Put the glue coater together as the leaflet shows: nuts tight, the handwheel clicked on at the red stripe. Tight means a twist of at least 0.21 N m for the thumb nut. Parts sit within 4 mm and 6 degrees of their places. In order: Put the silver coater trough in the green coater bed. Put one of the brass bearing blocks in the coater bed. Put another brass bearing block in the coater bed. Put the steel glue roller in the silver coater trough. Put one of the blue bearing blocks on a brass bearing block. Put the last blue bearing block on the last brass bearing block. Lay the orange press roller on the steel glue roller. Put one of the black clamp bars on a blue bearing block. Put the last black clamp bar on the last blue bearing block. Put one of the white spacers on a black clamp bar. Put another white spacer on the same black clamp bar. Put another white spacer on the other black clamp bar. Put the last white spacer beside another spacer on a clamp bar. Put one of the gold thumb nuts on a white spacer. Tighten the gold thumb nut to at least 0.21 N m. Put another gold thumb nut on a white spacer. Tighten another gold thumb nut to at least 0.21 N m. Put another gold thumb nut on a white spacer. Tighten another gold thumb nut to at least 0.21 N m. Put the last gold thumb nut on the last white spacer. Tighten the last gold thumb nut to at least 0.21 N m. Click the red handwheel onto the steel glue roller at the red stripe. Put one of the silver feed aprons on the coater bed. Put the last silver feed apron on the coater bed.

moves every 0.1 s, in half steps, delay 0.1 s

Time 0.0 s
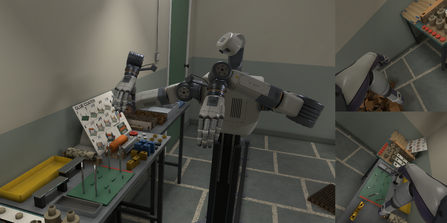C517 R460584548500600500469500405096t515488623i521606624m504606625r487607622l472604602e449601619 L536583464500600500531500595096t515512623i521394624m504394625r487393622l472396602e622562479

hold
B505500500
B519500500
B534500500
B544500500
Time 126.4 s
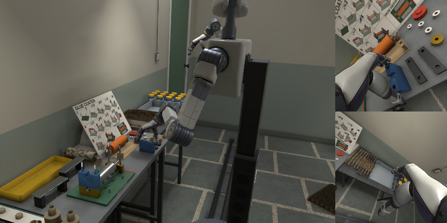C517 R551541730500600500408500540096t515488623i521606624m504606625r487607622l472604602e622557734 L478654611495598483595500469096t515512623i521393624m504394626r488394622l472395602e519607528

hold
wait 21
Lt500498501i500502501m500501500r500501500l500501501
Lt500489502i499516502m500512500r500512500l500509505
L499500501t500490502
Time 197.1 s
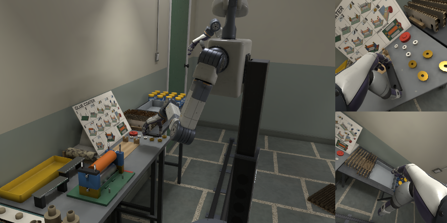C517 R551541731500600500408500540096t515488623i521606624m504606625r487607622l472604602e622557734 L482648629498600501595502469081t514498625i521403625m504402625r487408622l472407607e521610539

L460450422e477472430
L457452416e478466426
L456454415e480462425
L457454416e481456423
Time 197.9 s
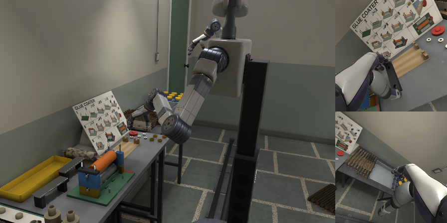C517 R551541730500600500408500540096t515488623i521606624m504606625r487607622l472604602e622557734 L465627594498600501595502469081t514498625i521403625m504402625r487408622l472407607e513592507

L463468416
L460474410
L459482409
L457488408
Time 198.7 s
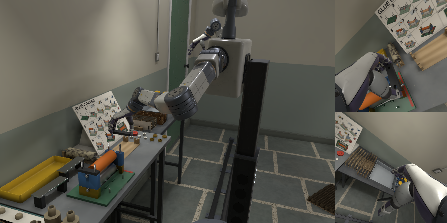C517 R551541730500600500408500540096t515488623i521606624m504606625r487607622l472604602e622557734 L449620558498600501595502469081t515498625i521403625m504402625r487408622l472407607e515554480

L470500443
L478508457
L486516469
L495520483
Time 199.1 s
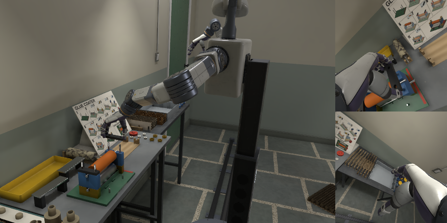C517 R551541730500600500408500540096t515488623i521606624m504606625r487607622l472604602e622557734 L444622548499600501595502469081t515498625i521403625m504402625r487408622l472407607e514543478

L499518493
L501510501
hold
hold
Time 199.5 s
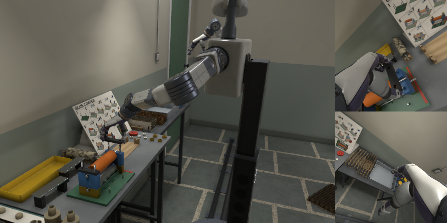C517 R551541730500600500408500540096t515488623i521606624m504606625r487607622l472604602e622557734 L444624548498600501595502469081t515498625i521403625m504402625r487408622l472407607e515545478

L500500500
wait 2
L499502499
L501508499t501465496
L501512499
L500512500
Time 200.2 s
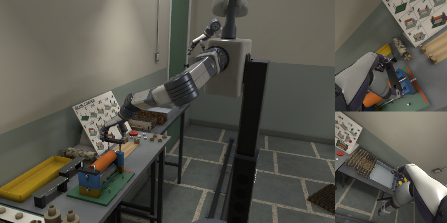C517 R551541730500600500408500540096t515488623i521606624m504606625r487607622l472604602e622557734 L444625547498600500595502469081t515498625i521403625m504402625r487408622l472407607e515547478

L500510500
L500512500
L500514500t501467497m500512500
L500512500
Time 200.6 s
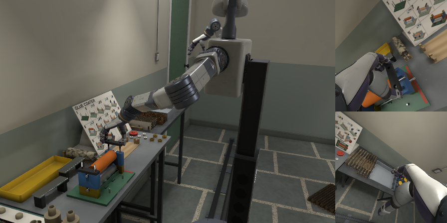C517 R551541730500600500408500540096t515488623i521606624m504606625r487607622l472604602e622557734 L444628547498600500595502469081t515498624i521403625m504402625r487408622l472407607e516550479

L499512499t500468497i500520501
L499512499
L500512500t501469498m501511500
L500512500
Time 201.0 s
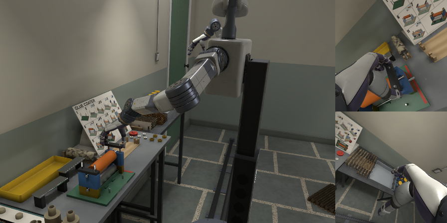C517 R551541730500600500408500540096t515488623i521606624m504606625r487607622l472604602e622557734 L444631547498600501595502469081t514499624i521403625m504402625r487408622l472407607e517553479

L500512500t501470498
L500510500i499519501
L501510501
L500512500
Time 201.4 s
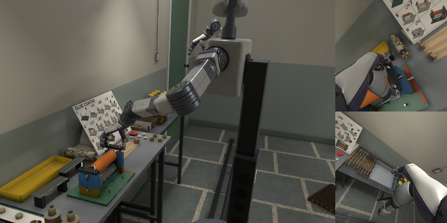C517 R551541730500600500408500540096t515488623i521606624m504606625r487607622l472604602e622557734 L444633547498600500595502469081t514499624i521403625m505402625r487408622l472407607e517555480

L500512500
L500508500
L500506500
L500504500
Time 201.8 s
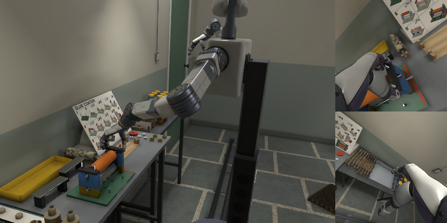C517 R551541730500600500408500540096t515488623i521606624m504606625r487607622l472604602e622557734 L444635547498600500595502469081t514499624i521403625m505402625r487408622l472407607e518557480

L500506500t502471499
L500506500
L500506500
L500506500t503467498i499519502
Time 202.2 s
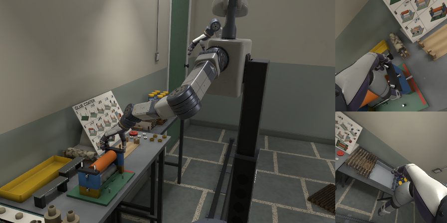C517 R551541730500600500408500540096t515488623i521606624m504606625r487607622l472604602e622557734 L444636547498600501595502469081t514499624i521403625m505402625r487408622l472407607e518558480

L500506500t503465497i499521501m499512500
hold
L500504500t503465497
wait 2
L500500500
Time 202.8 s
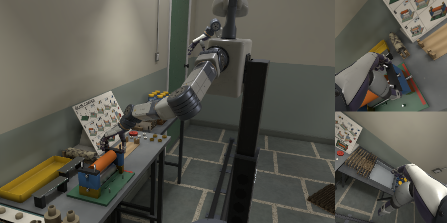C517 R551541730500600500408500540096t515488623i521606624m504606625r487607622l472604602e622557734 L444637547499600500595501469081t515499625i521403625m504402625r487408622l472407607e518559481

hold
hold
hold
L500500500
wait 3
Lt501475499i500515501m500508500l500501501
Lt500493501i500504501m500502501l500500501
Lt500501500i500499500m500499500r500499500l500499500
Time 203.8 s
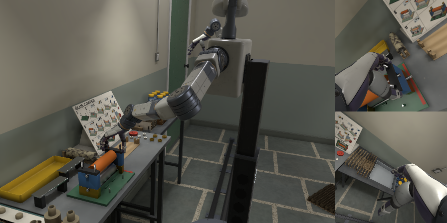C517 R551541730500600500408500540096t515488623i521606624m504606625r487607622l472604602e622557734 L444637547499600500595502469082t515499625i521402625m504402625r487408622l472407608e518559481

Lt500503500i500497500m500497500r500496500l500497499
Lt500506500i500496500m500495500r500493500l500493497
Lt500512498i500496500m500492500r500489500l500488493
Lt500510498i500495499m500494500
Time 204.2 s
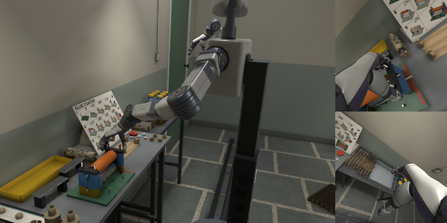C517 R551541730500600500408500540096t515488623i521606624m504606625r487607622l472604602e622557734 L444637547498600500595502469096t515507624i521397625m504396626r487401622l473400605e518559481

Lt500505499m500497500r500493500l499494497
hold
Ll499498499
L500498500r500499500
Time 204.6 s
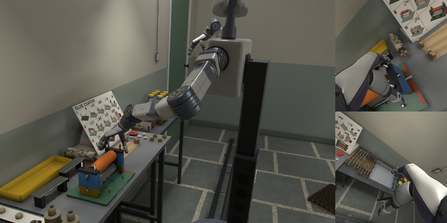C517 R551541730500600500408500540096t515488623i521606624m504606625r487607622l472604602e622557734 L444637547498600500595502469096t515512623i521394624m504393625r487394622l472395602e518559481

L500488500
L499474499
L499460499l500501500
L500450506
